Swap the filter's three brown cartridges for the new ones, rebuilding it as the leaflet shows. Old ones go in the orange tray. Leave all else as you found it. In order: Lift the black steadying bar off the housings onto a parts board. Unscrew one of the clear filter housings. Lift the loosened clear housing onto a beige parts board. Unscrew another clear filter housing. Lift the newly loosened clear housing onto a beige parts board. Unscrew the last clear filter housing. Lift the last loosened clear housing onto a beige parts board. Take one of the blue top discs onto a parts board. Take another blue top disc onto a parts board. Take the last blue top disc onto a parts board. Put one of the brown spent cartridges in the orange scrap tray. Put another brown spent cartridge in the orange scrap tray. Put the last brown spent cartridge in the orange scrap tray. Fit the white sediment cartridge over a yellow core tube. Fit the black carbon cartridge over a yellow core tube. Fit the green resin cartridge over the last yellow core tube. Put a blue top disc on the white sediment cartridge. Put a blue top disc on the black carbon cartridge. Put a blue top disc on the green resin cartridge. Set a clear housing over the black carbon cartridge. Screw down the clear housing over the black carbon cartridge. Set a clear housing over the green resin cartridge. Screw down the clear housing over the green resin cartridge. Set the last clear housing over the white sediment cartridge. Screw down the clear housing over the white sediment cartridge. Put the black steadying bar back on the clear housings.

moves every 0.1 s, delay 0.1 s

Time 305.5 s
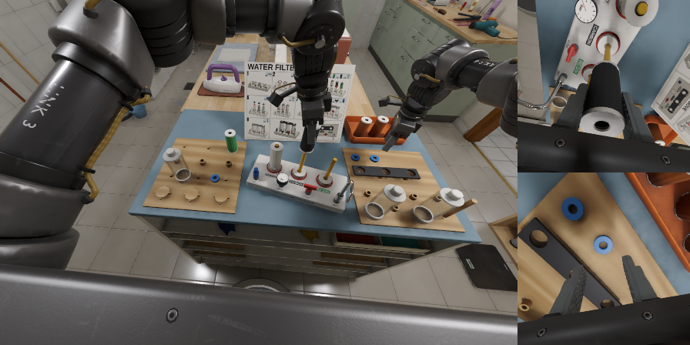C554 R618624372500600500551500586046e611539312 L537592349521598498509500600040e466516325

L500505500
L500504500
L500505499
L499505500
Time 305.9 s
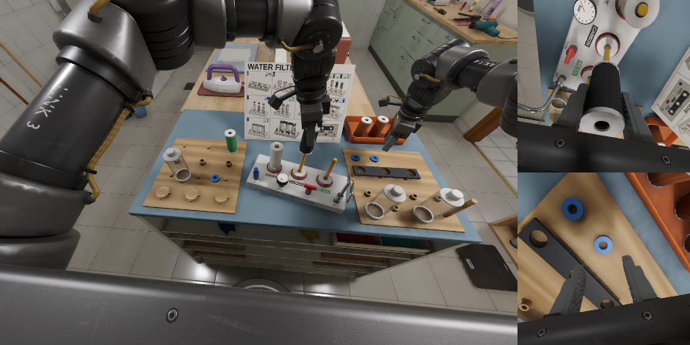C554 R618624372500600500551500586046e611539312 L537594349521598498509500600040e466517326

L499505500
L500505500
L500505499
L500505499
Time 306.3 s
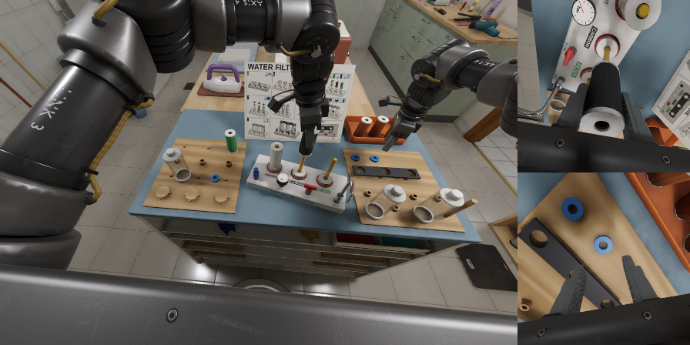C554 R618624372500600500551500586046e611539312 L537596349521598498509500600040e466518326

L500504500
L500504500
L499504500
hold
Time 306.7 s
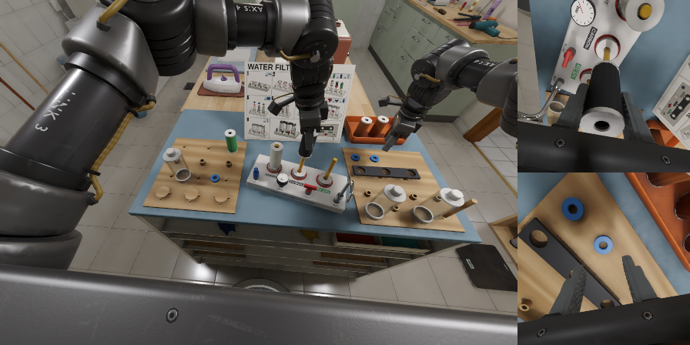C554 R618624372500600500551500586046e611539312 L537598349521598498509500600040e466519327

hold
hold
L500501499
L500503499
L500507500
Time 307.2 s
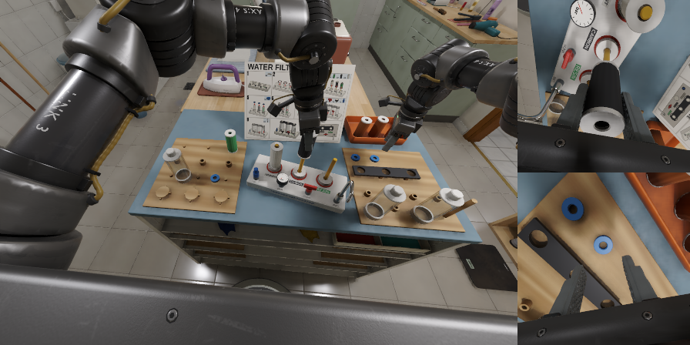C554 R618624372500600500551500586046e611539312 L537599349521598498509500600040e466520327

L500511500
L500514500
L500515500
L500516500
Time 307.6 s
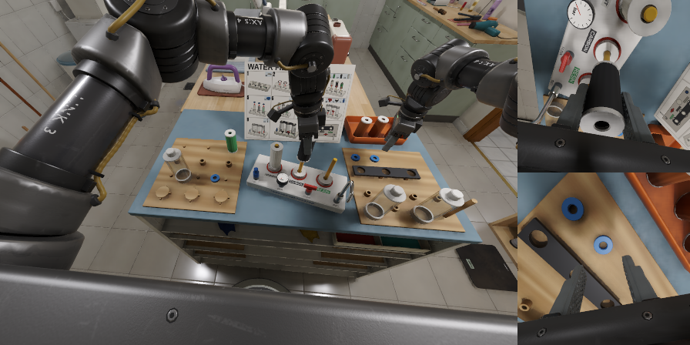C554 R618624372500600500551500586046e611539312 L537603349521598498509500600040e466522328

L500516500
L500516500
L500516500
L500517499
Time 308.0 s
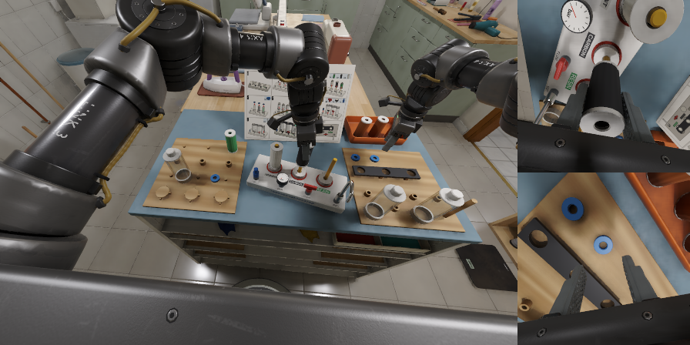C554 R618624372500600500551500586046e611539312 L537610349521598498509500600040e466527329

L499516500
L499515499
L499513500
L500509500
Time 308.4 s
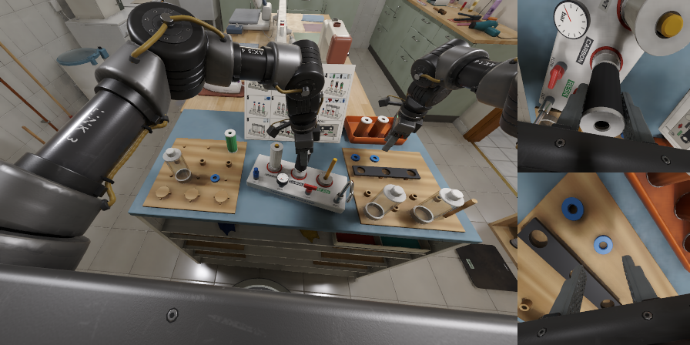C554 R618624372500600500551500586046e611539312 L537616349521598498509500600040e466531330

L500506500
hold
hold
hold
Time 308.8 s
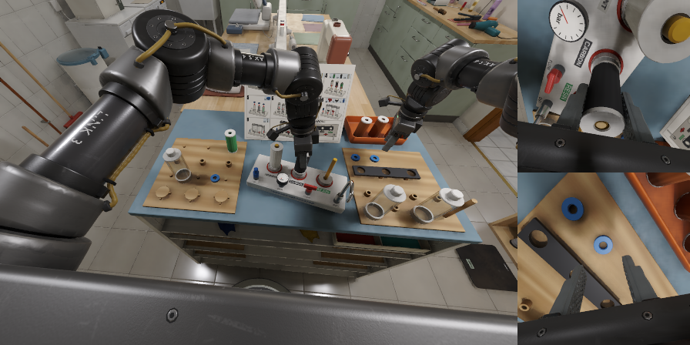C554 R618624372500600500551500586046e611539312 L537618349521598498509500600040e467533330

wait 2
L500500500
L500501499
L500502499
L500503500
L500503500
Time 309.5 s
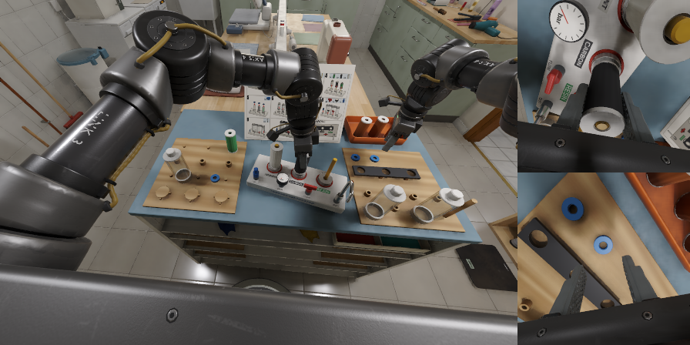C554 R618624372500600500551500586046e611539312 L537619349521598498509500600040e467533330

L500503500
L500502500
L500502500
L499502500
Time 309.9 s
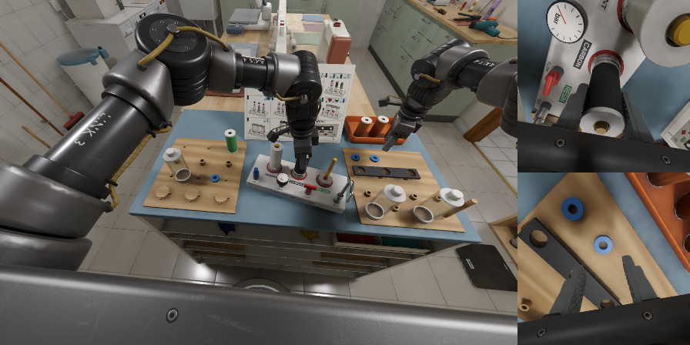C554 R618624372500600500551500586046e611539312 L537620349521598498509500600040e467534330

L499503500
L500503500
L500504500
L500505500
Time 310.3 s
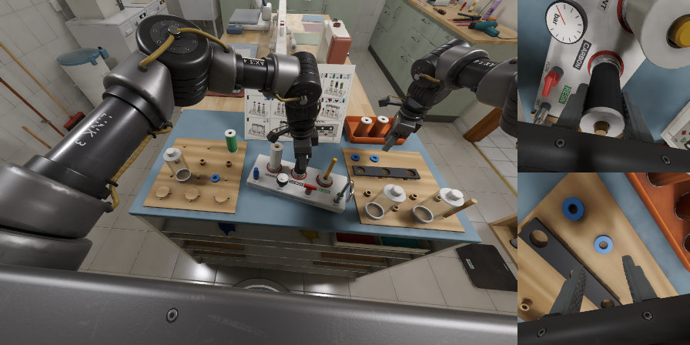C554 R618624372500600501551500586046e612539312 L537621350521598498509500600040e467535331

L500500500
hold
hold
hold
hold
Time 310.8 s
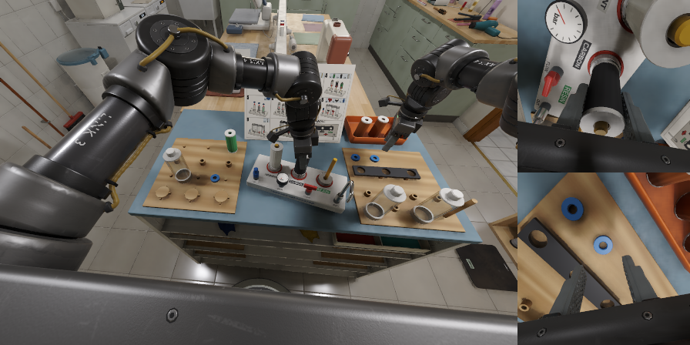C554 R618624372500600500551500586046e611539312 L537621349521598498509500600040e467534330

hold
L500500500500500500515
hold
hold
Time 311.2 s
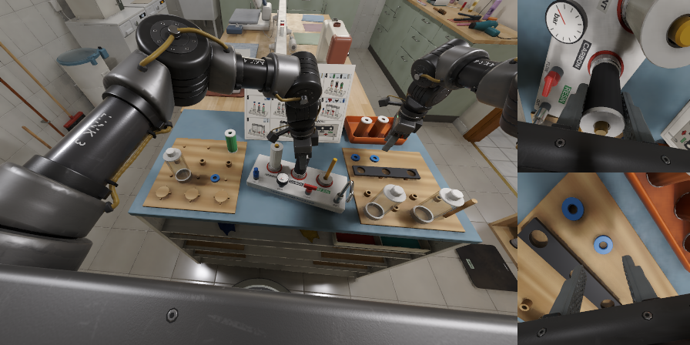C554 R618624372500600500551500586046e611539312 L537621350521598498509500600041e467534330

hold
L499500499
hold
hold
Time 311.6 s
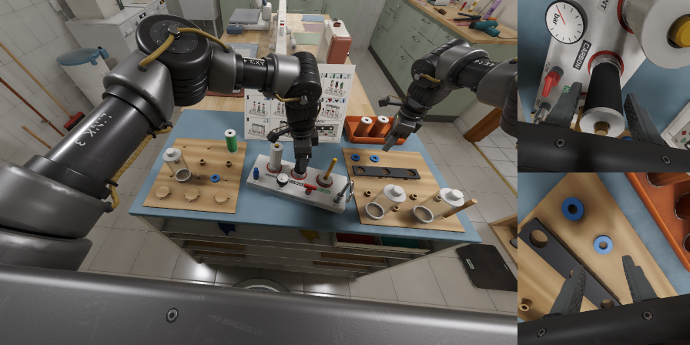C554 R618624372500600500551500586046e611539312 L537621349521598498509500600055e467534330

hold
L500496500
L500491500
L500483500
L499477500
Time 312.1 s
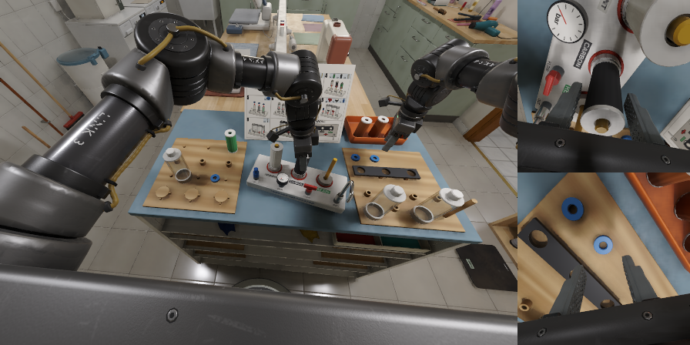C554 R618624372500600500551500586046e611539312 L537619349521598498509500600055e467533330

L499470500
L498467501500500499505
L492469504
L484474509500500499503
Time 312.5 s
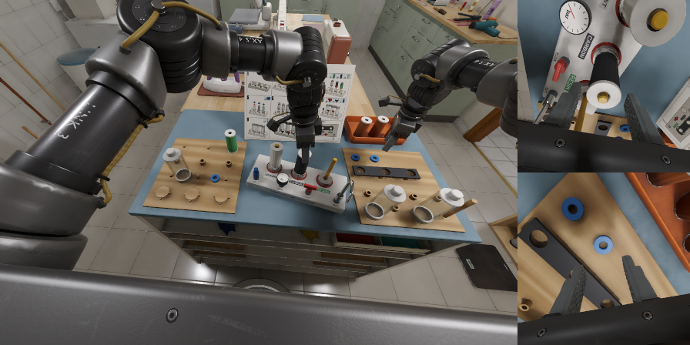C554 R618624372500600500551500586046e611539312 L537609350521598498509500600055e465526329

L474483516500500498500
L466490522499500496500
L459495526499500496500
L456497527499500496500
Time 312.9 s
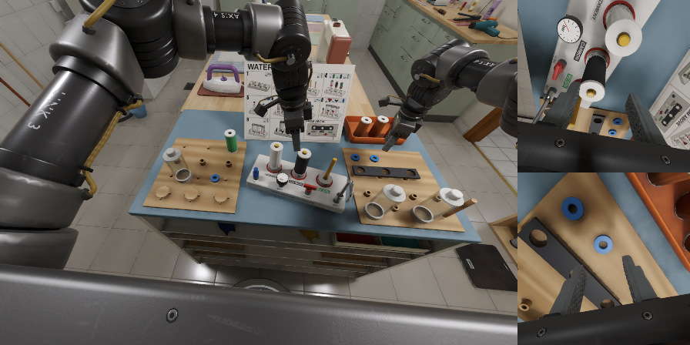C554 R618624372500600500551500586046e611539312 L528601355524597498509500600058e455522331

L455499528500500496505
L455500528500500495500
L455502527500500495500
L455505527499500495497
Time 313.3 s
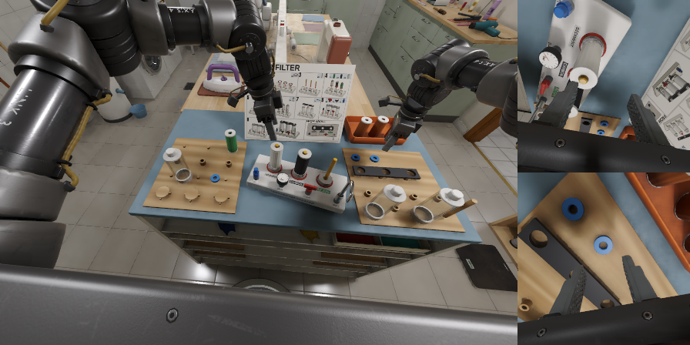C554 R618624372500600500551500586046e611539312 L511600366530595497509500600063e438523333

L456510526499500495500
L457514525500500495500
L457517524500500495500
L459519523500500495500
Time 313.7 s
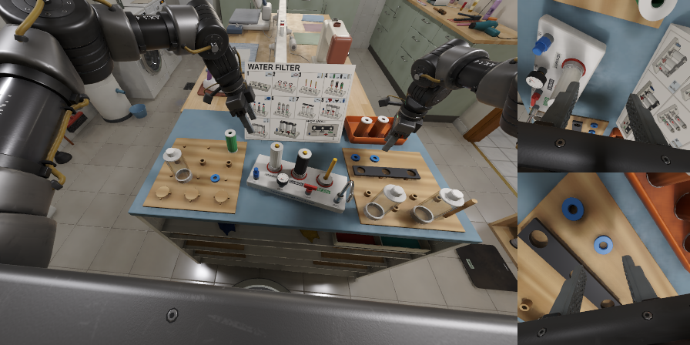C554 R618624372500600500551500586046e611539312 L493603377537593497510500600060e425527334

L464520520500500496500
L471521516500500497500
L480517511
L489513505
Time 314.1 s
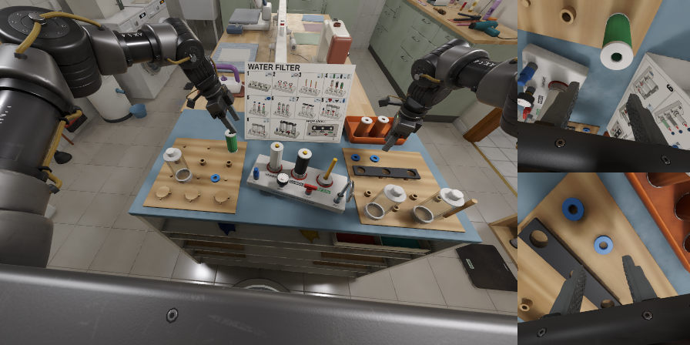C554 R618624372500600500551500586046e612539312 L479611385542591496510500600060e417533334

L496507502500500500500
hold
L500500500
hold
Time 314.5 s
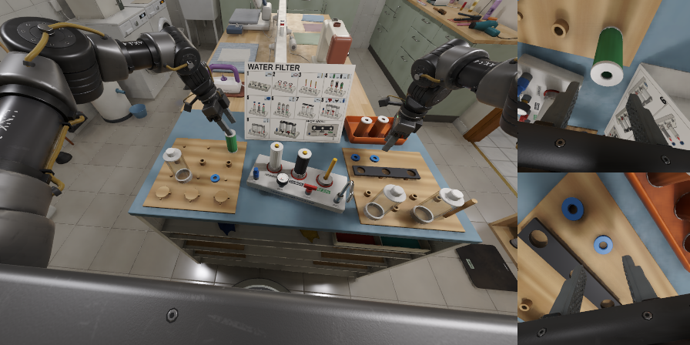C554 R618624372500600500551500586046e611539312 L476615387543590496510500600060e416536334

hold
L500502500500500500503
L500505500
L499511499500500500497
L499516499500500500494
L498522499
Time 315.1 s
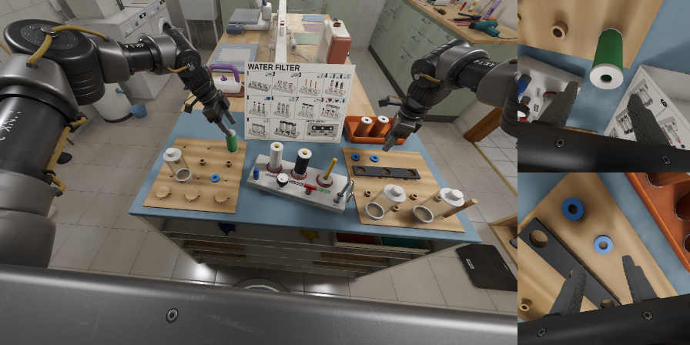C554 R618624372500600500551500586046e611539312 L476617387542590496510500600063e416537335

L498524500
L498523500500499500500
L499519500
L499514499
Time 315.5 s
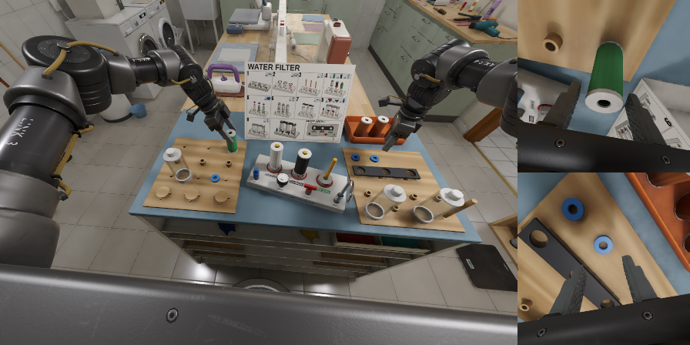C554 R618624372500600500551500586046e611539312 L475626387542590496510500600057e417542335

L499509499
hold
L500502500
hold
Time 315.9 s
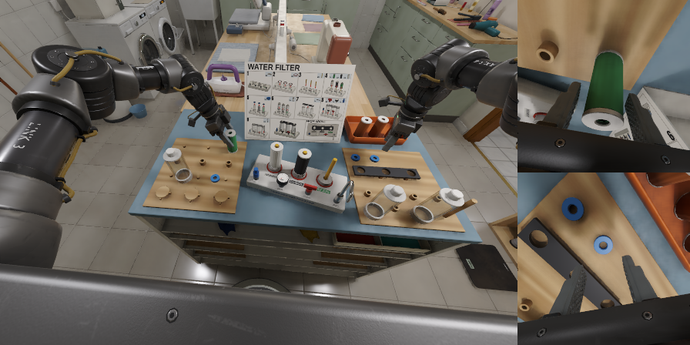C554 R618624372500600500551500586046e611539312 L475630387542590496509500600057e417545335

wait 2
L500499500500500500460
L500499500500500500460
L500500500500500500460
L500500499500500500460
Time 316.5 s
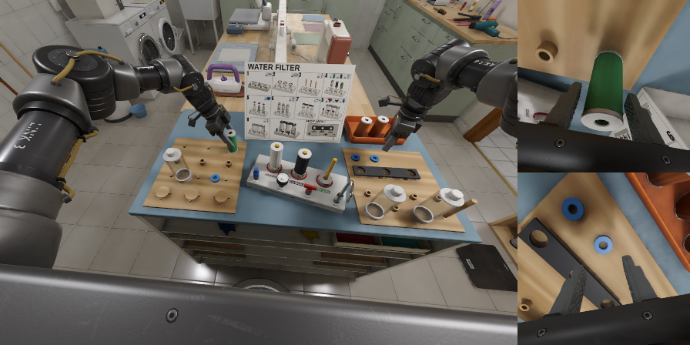C554 R618624372500600500551500586046e611539312 L475630387542590496509500600048e417545336

L500500499500500500460
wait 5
L500498500
L500496500
L500491500
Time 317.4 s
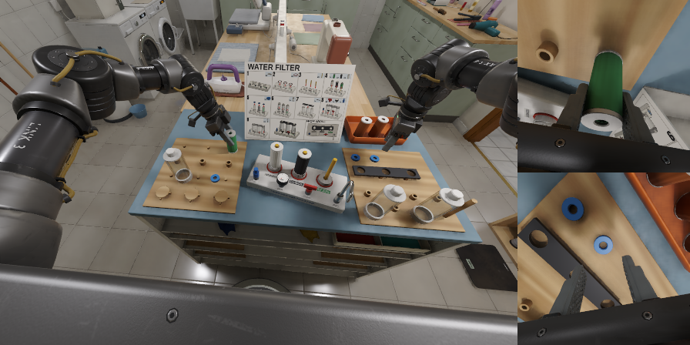C554 R618624372500600500551500586046e611539312 L475630387542590496509500600040e417545335

L500486500
L500478500
L500471500
L500465500
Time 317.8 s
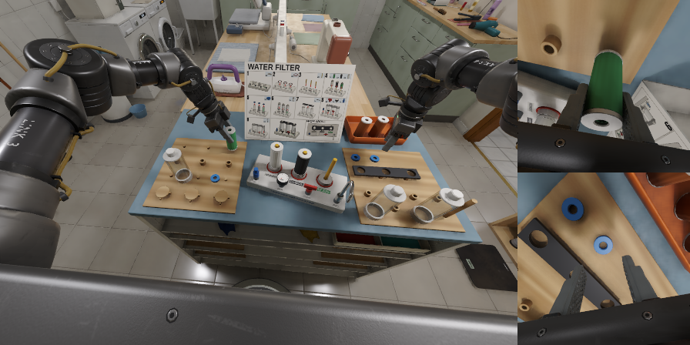C554 R618624372500600500551500586046e611539312 L475625387542590496509500600040e416542335

L500461499
L500459499
L501458499
L506460497
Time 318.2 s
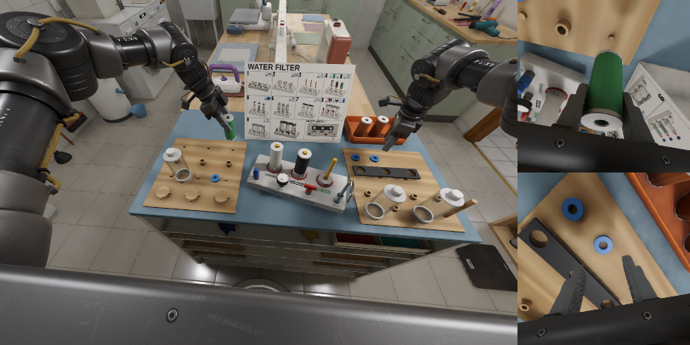C554 R618624372500600500551500586046e611539312 L475610387542590496509500600040e415533334

L513463494
L524468490
L532474486
L540477483
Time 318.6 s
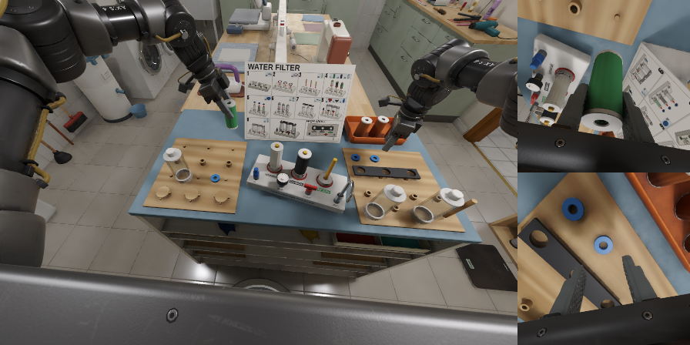C554 R618624372500600500551500586046e612539312 L480596384542590496509500600040e417524332

L544480481
L547484479
L547488477
L547491476
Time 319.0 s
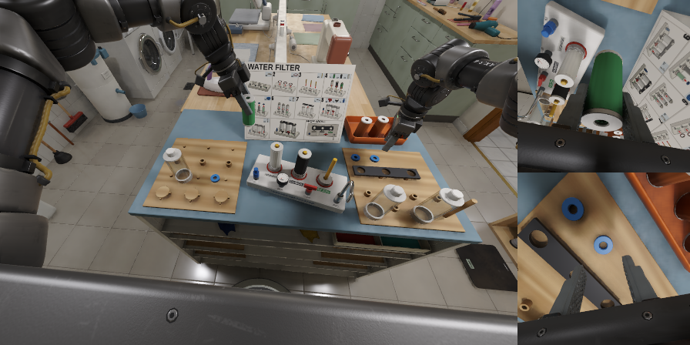C554 R618624372500600500551500586046e611539312 L496588377542591496509500600040e425519332

L547495475
L547498473
L547499472
L547500472
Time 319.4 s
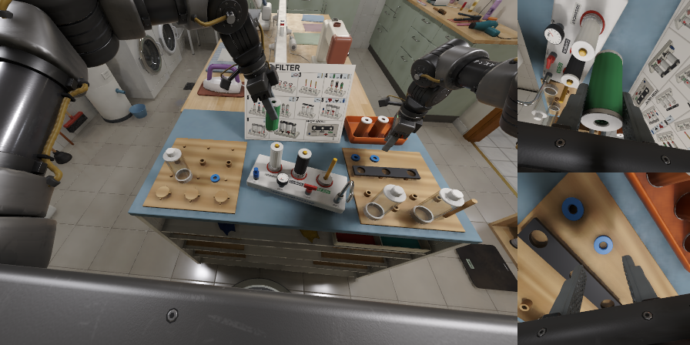C554 R618624372500600500551500586046e611539312 L515586367542591496509500600040e435518332

L547500472
L548500472
L547500472
L545501474
